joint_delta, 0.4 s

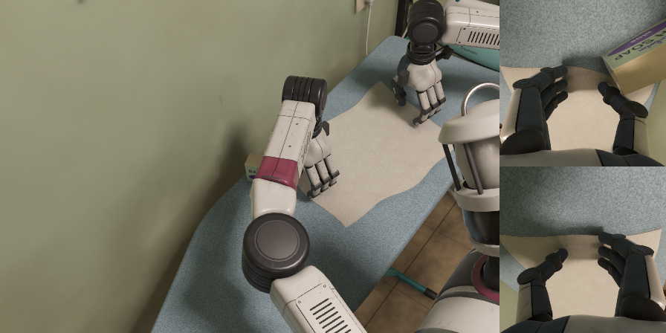R joints 148 73 69 103 -80 -97 -139, 567 -439 905, -1 0 -100, -97 22 1, 47, tips 0 -33 145, 23 32 146, 0 32 146, -23 32 146. L joints 128 -11 90 56 -79 -95 -126, 639 -129 904, -1 1 -100, 97 -23 -1, 47, tips 0 33 145, 23 -32 147, 0 -32 147, -23 -32 147. Torso joints 71. Camera 191 434 1796, 49 -43 -76, -75 -65 -11

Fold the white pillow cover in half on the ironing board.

R493502495503495511500501t500500500i500500500m500500500r500500500 L493501493504498509501501t500501500i500500500m500500500r500500500
